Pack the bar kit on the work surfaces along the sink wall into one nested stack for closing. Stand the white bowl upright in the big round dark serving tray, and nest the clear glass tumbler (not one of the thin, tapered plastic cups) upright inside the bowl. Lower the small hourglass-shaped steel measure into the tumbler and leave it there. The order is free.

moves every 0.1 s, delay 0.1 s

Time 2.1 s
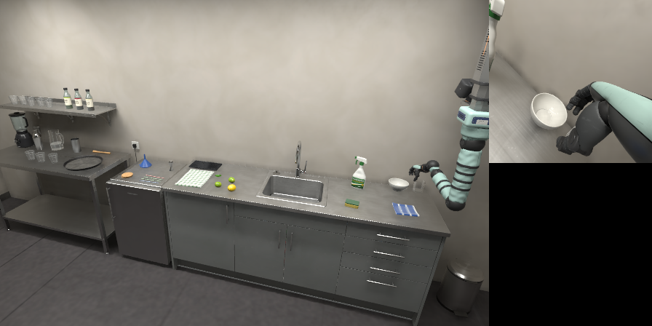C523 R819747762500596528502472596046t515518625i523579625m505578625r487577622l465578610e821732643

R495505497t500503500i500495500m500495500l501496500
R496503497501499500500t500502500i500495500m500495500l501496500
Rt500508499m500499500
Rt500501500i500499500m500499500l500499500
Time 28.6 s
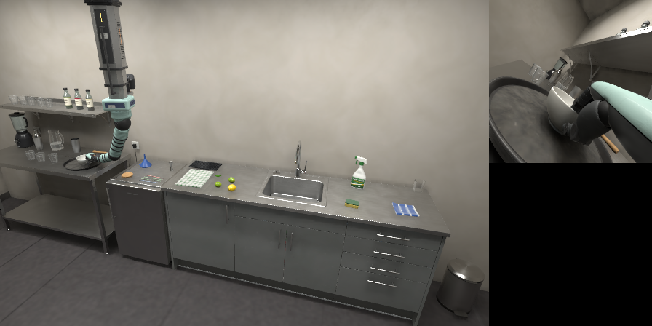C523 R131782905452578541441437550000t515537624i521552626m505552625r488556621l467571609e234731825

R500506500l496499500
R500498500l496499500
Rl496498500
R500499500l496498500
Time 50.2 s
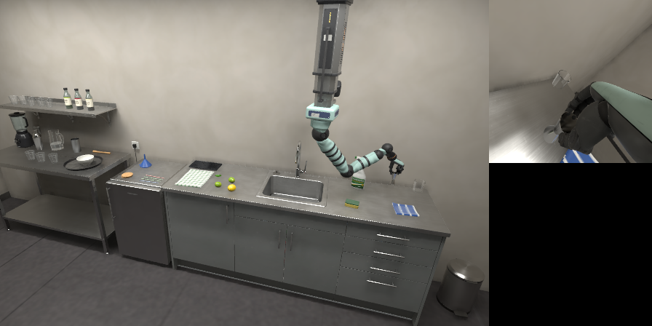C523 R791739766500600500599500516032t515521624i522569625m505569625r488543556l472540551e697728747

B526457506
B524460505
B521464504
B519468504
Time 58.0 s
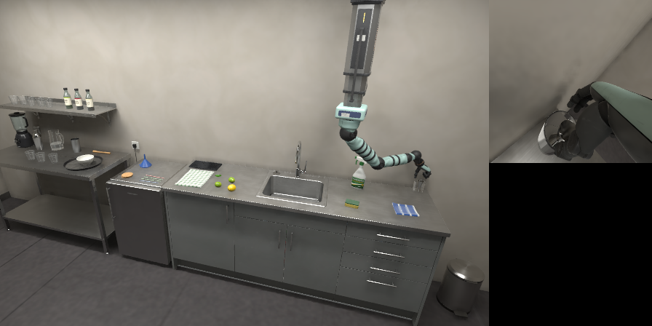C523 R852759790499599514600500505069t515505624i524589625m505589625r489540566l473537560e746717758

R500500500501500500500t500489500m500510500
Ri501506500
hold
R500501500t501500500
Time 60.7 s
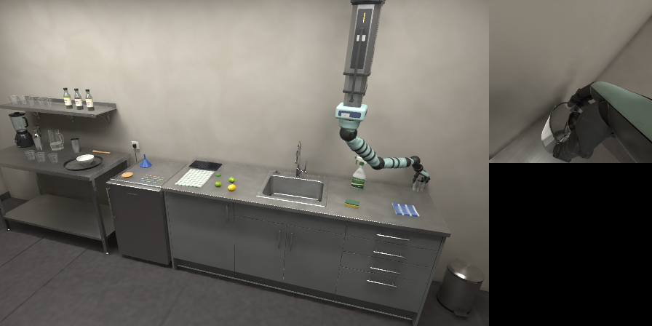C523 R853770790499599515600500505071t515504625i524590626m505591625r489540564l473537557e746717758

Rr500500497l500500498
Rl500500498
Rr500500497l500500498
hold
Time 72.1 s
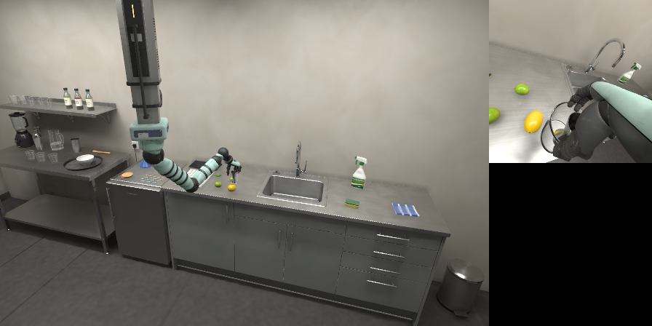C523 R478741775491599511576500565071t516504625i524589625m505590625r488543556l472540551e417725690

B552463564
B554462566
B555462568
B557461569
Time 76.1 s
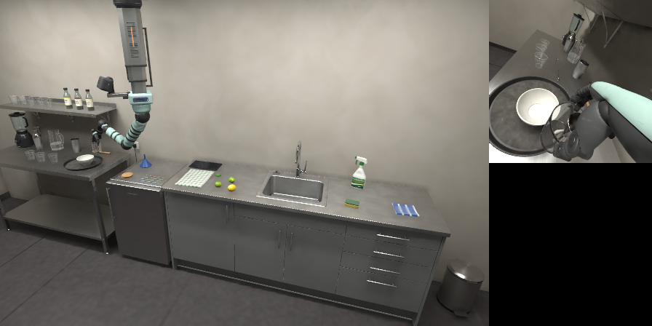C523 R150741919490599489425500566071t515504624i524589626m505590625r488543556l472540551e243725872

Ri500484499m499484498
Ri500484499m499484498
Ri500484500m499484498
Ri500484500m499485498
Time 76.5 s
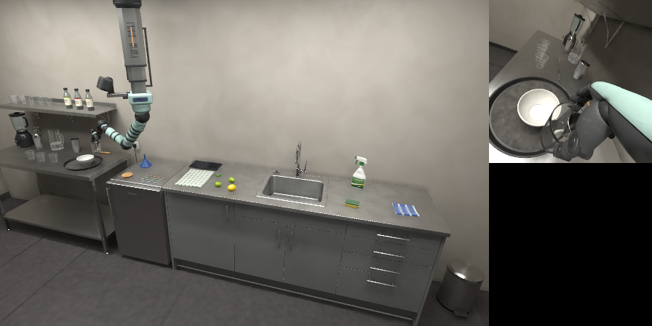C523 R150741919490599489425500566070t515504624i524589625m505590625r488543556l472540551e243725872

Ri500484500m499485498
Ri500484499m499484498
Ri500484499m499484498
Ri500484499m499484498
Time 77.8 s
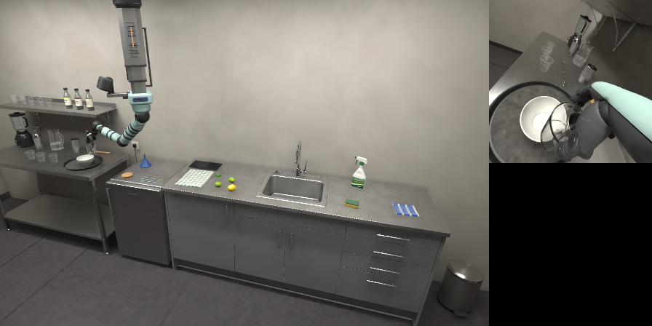C523 R133745918492599488421501562070t515504625i524589625m505590625r488543556l472540551e231713874

R468518498501497501500i500484500m499484498
R481522499i500484499m499484498
R490525499i500484499m499484498
R496527499500500500500i500484499m499484498
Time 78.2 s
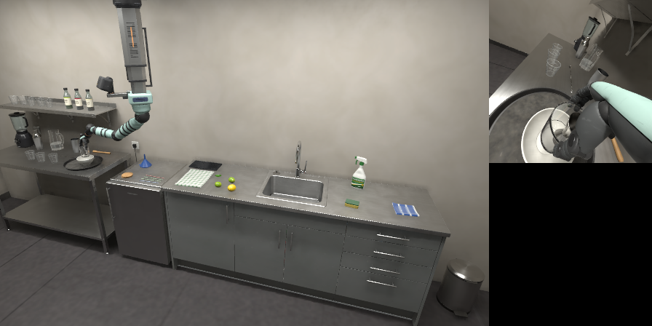C523 R121754917491599488419500559070t515504625i524589625m505590625r488543556l472540551e224705875

R499527500i500484500m499484498
R500523501i500484500m499484498
R500518501i500484500m498484498
R499509501i500484499m498484498
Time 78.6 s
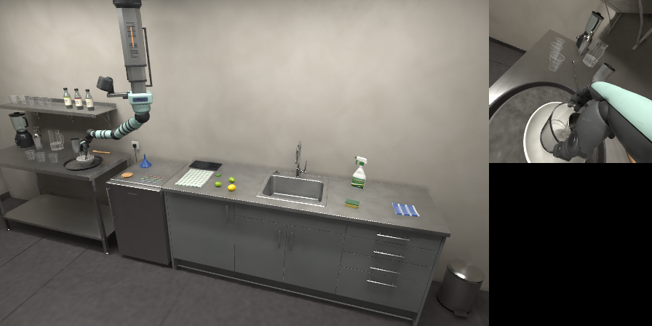C523 R121765917492599488419500559070t515504625i524589626m505590625r488543556l472540551e223703876

Ri500484499m498484498
R500499500i500484499m498484498
Ri500484500m498484498
Ri500484500m498484498
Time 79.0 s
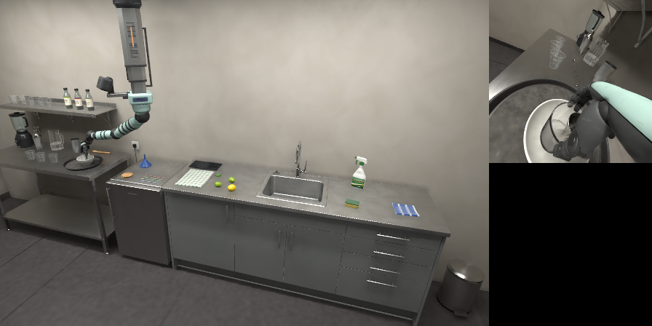C523 R120767917491599488419500559070t515504625i524589625m505590625r488543556l472540551e223703876

R499500500i500484500m498484498
R499503499i500484499m498484498
R499504498i500484499m498484498
R499504499i500484499m498484498
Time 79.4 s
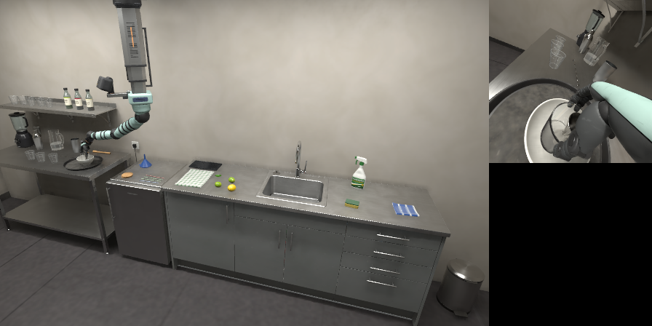C523 R120768916491599488419500559070t515504625i524589625m505590625r488543556l472540551e223702875

R499505500i500484500m498484498
R500507500i500484500m498484498
R500499500i500484500m498484498
R501498498i500484500m498484498
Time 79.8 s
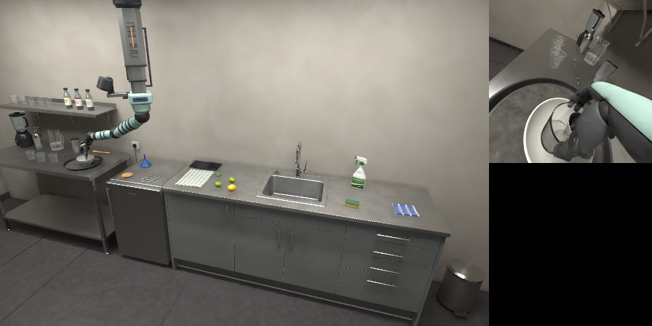C523 R120769917491599488419500559070t515504625i524589625m505590625r488543556l472540551e222701876

Ri500484500m498484498
Ri500484499m498484498
Rt504531496i500484499m498484498
Ri500484499m498484498
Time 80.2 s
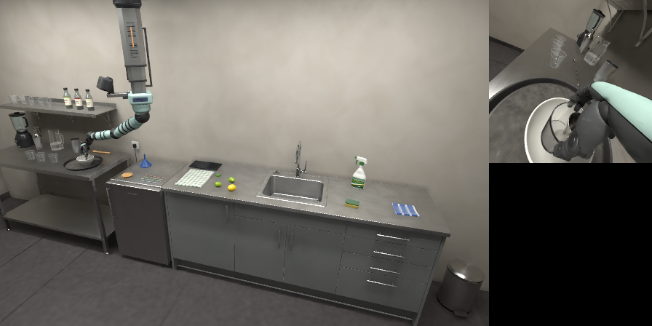C523 R120769916491599488419500559070t515504625i524589626m505590625r488543556l472540551e222702876

R500500499t503528498i500486500m499486499
Rt501513500i500494500m499494500
Rt499500500i500500501m500500501
Rt499499500i500501500m500501500
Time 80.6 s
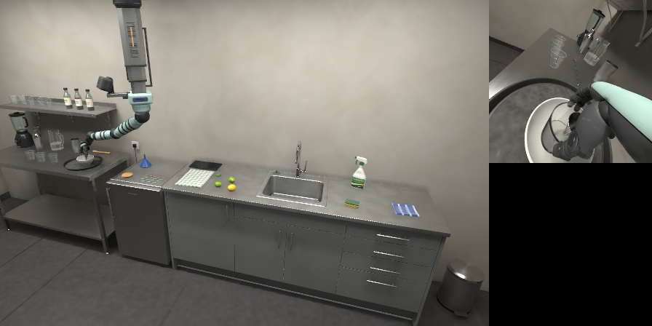C523 R120769916491599488419500559072t516504625i524590625m505592626r488543556l472540551e222702875

hold
Rt500499500m500500499
Rt500498500i500502500m500501500
Rt500494500i501506500m500505500r500499502l500499501
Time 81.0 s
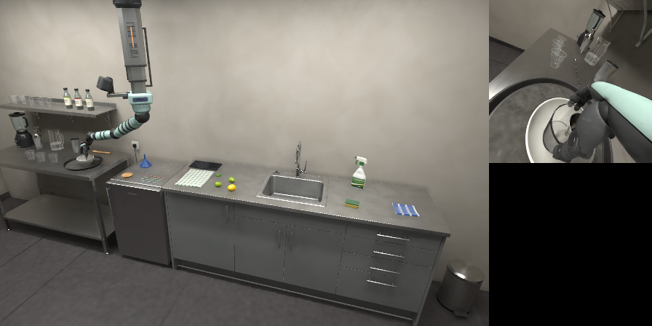C523 R120769916491599488419500559076t515502624i525591625m505593625r488543556l472540551e222702875

Rt500492500i501509500m500509500r500499505l500499504
Rt500492500m500509499r500499505l500499504
Ri500504500m500504500r500499505l500499505
Rr500499505l500499504
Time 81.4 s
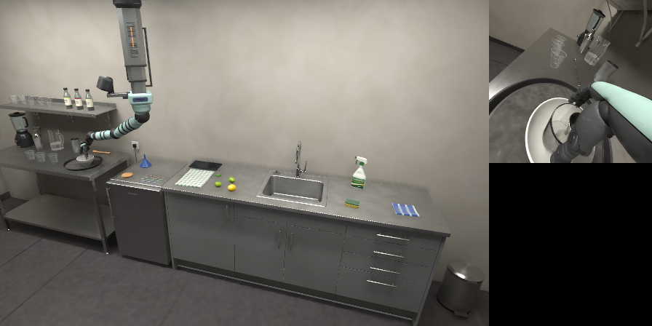C523 R120769916491599488419500559094t515492624i525601625m505603625r488542561l473539556e222702875

Rm500499500r500499504l500499504
Rm500499500r500499503
hold
hold
R500495500i500501500
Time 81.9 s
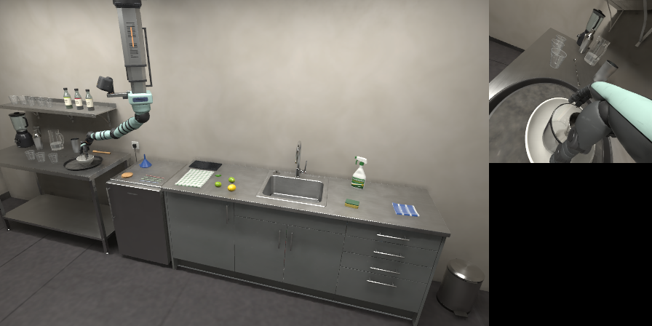C523 R120769916491599488419500559094t515492624i525601626m505602625r489540566l473538559e222702875

R500489500t500498500i500502500m500502500
R501480499i500502500
R503473499m500502500
R510475495502498501500t500498500i500501500m500502500
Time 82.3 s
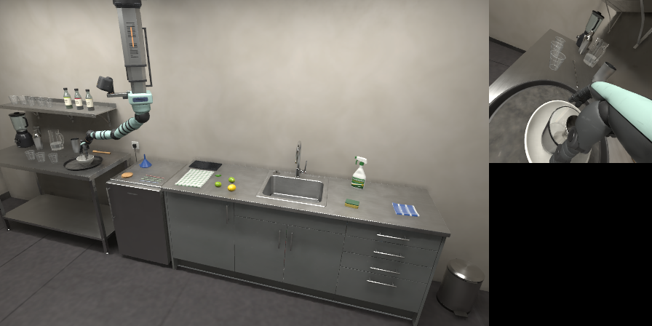C523 R120762916491599488419500559096t515491624i526603625m505603625r489540566l473538559e224706874

R517479492505496502500
R524482488507494503500t501498500i500501500m500502500
R527481486508493503500
R531483484508492503500t500499500i500502499
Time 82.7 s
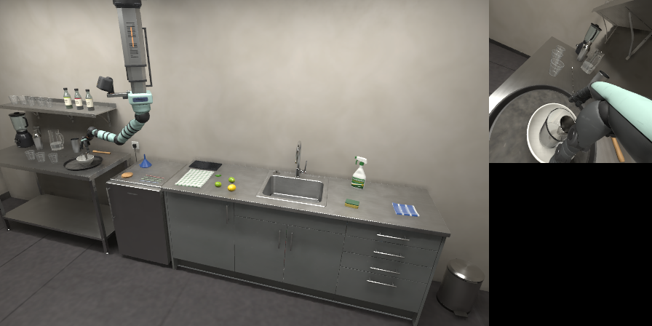C523 R128752912488599496416492553096t515489623i526604625m505605625r489540566l473538559e235720869

R531483484508492503500
R529484487508493503500
R520488490506495502500
R512494494503497501500
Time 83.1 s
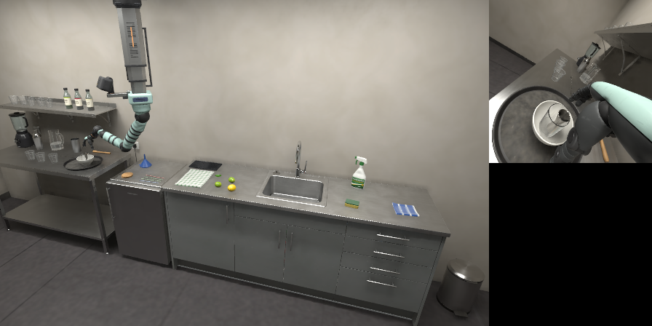C523 R141745907483598506411482542096t515488623i526605624m505606625r489540566l473538559e246731864

R504497498
R501500500500499500500
hold
hold
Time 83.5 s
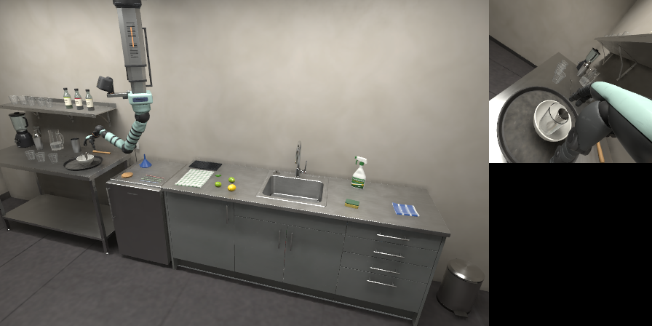C523 R143744906482598508410480540096t515488623i526605624m505606625r489540566l473538559e248732864

hold
hold
hold
hold
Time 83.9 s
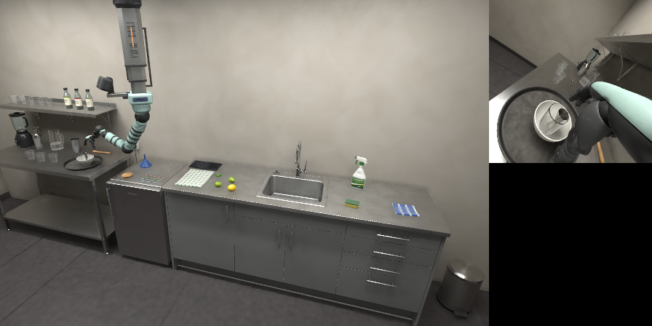C523 R143744906482598507410480540096t515488623i526605624m505606625r489540566l473538559e248732864

hold
hold
hold
hold
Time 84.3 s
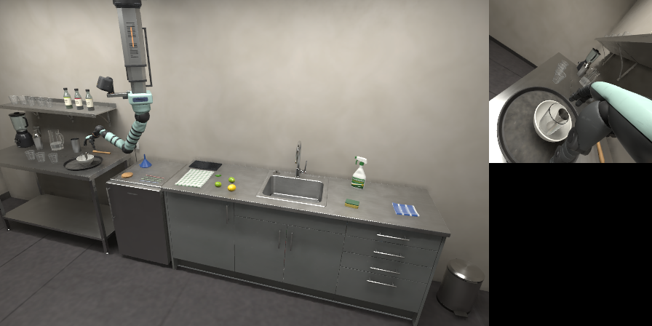C523 R143744906482598507410480540096t515488623i526605624m505606625r489540566l473538559e248731864

done
